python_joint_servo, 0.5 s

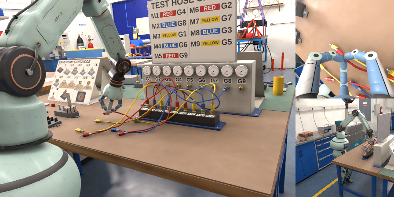R joints -8 38 104 41 36 57, 460 175 848, -4 40 -91, 11 -91 -40, 5, tips 0 -11 128, 10 2 133, -10 2 132. Torso joints 280. Base. Camera -315 -592 1179, 80 55 -25, 55 -83 -9
arm.servo_j([-0.148, 0.670, 1.821, 0.721, 0.626, 0.987])
arm.gripper.move(0.005)
arm.move_thumb(0.000, -0.011, 0.128)
arm.move_index(0.010, 0.002, 0.133)
arm.move_middle(-0.010, 0.002, 0.132)
torso.move(0.280)
base.move(0.000, 0.000, 0.000)

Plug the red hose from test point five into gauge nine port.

arm.servo_j([-0.148, 0.668, 1.820, 0.715, 0.631, 0.993])
arm.gripper.move(0.000)
arm.move_thumb(0.000, -0.012, 0.130)
arm.move_index(0.000, 0.000, 0.127)
arm.move_middle(-0.002, 0.001, 0.128)
